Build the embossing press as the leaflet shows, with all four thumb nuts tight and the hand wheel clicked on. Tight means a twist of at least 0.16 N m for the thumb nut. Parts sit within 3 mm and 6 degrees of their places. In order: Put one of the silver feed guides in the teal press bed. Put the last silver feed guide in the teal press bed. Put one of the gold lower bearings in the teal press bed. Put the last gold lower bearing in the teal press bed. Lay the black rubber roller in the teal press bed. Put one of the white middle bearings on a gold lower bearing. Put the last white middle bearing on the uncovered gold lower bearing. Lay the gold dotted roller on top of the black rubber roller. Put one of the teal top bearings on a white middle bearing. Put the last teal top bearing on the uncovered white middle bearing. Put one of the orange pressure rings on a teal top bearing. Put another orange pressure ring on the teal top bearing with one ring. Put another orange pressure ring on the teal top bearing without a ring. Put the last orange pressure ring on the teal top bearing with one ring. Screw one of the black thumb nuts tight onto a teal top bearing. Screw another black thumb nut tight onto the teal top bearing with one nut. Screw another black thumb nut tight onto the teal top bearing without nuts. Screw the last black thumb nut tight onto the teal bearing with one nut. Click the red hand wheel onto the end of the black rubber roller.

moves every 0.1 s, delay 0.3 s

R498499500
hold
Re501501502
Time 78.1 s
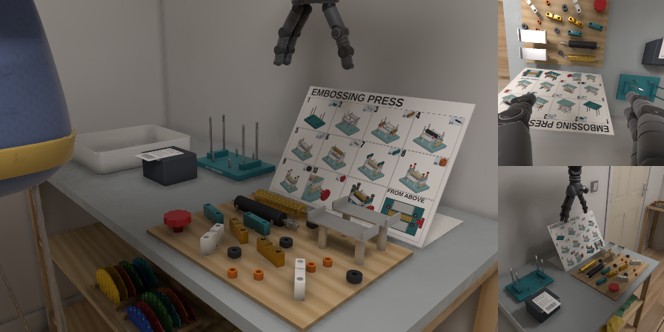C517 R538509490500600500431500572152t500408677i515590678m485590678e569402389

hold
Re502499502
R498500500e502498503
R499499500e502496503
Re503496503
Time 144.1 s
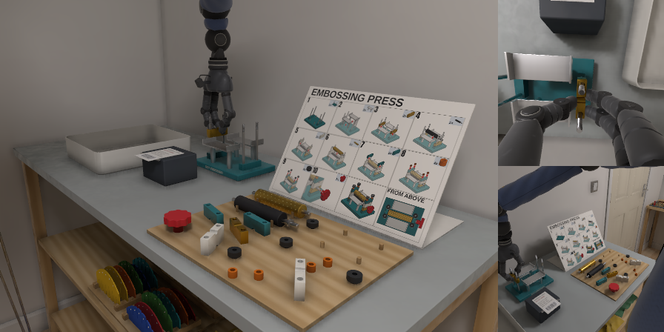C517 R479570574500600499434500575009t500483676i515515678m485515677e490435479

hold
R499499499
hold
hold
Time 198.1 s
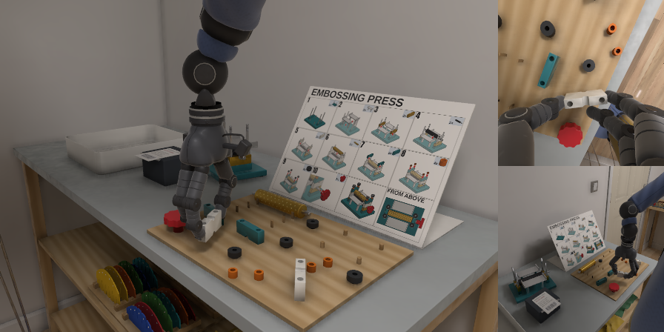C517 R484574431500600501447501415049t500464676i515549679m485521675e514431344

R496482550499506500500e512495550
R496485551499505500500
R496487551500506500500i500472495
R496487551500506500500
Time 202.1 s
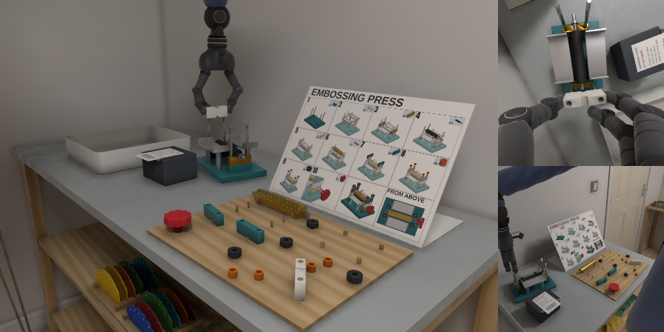C517 R478551574499600498405498469050t500462676i515547679m485523675e494425475

R498504500
R498504500
R498504500
R498504500
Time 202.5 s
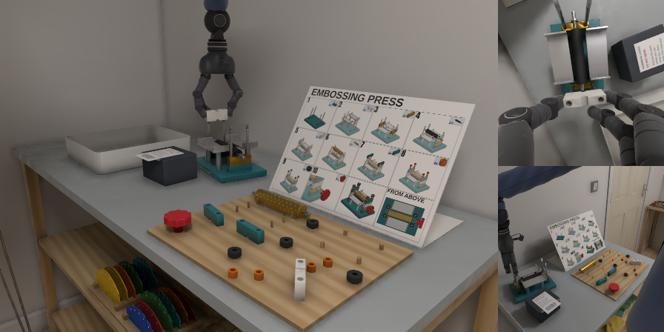C517 R478553574499600498405498469050t500462676i515547679m485523675e493426476

R499504500
R499502500
hold
hold
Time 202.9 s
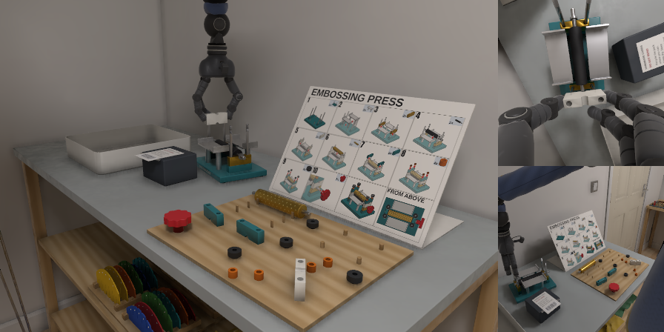C517 R477556573499600498405498469050t500462676i515547679m485523675e493428476

R499510500
R499522500
R498527500
R498525500500500500500
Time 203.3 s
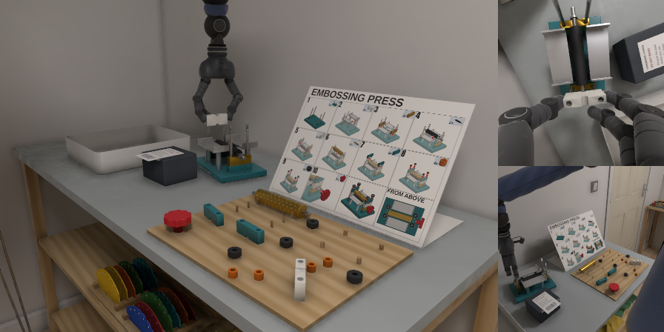C517 R478558574499600498405499469050t500462676i515547679m485523675e493430476

R499520500
R499514500
R499506500
hold
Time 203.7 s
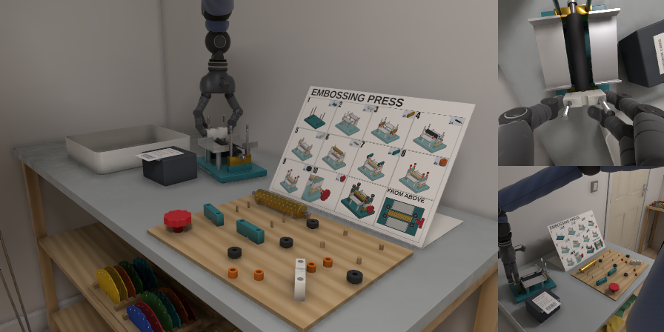C517 R478570574498600498405498469050t500462676i515547679m485523675e490437478

hold
R498499500t500512497i500478496
Rt500504499i500492499
Rt500499500i500501500m500501500
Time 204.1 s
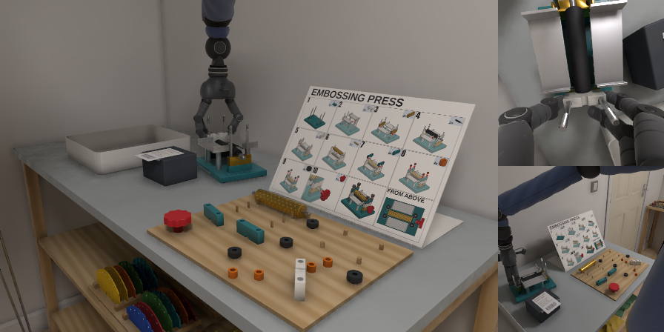C517 R478571574499600498405498469050t500462676i515547679m485523675e490438478

Rt500498500i500502500m500502500
Rt500497500i500503500m500504500
Rt500496500i500504500m500505500
Rt500488500i500511500m500522502
Rt500490500i500508499m500523502
Ri500503499m500518502
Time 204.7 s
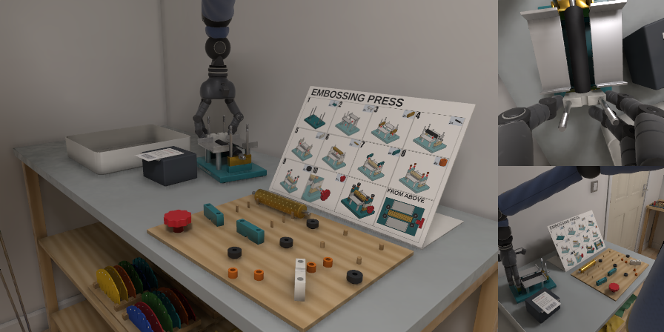C517 R478572574499600498405498469058t500458676i515551679m485526675e490439478

Ri500497500m500509501
R499496500i500494500
R499480500i500493500
R499462499m500501500e506476499
